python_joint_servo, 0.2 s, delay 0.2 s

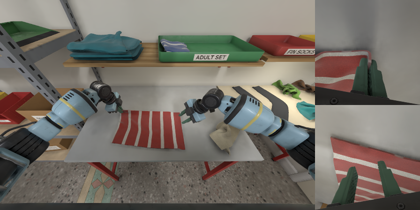R joints 88 41 -69 96 77 -67 -64, 560 -142 819, 17 43 -89, -89 -31 -32, 35. L joints 86 33 -58 74 63 -79 -58, 640 233 793, 21 -17 -96, 98 1 21, 3. Torso joints 393. Base. Head 0 46. Camera 200 0 1298, 70 0 -72, 0 -100 0
right.servo_j([1.536, 0.714, -1.197, 1.672, 1.342, -1.167, -1.117])
right.gripper.move(0.035)
left.servo_j([1.498, 0.573, -1.004, 1.298, 1.093, -1.386, -1.017])
left.gripper.move(0.003)
torso.move(0.393)
base.move(0.000, 0.000, 0.000)
head.move(0.002, 0.799)

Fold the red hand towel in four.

right.servo_j([1.559, 0.607, -1.172, 1.450, 1.375, -1.196, -1.007])
left.servo_j([1.499, 0.572, -1.004, 1.296, 1.095, -1.387, -1.018])
left.gripper.move(0.002)
head.move(0.002, 0.800)
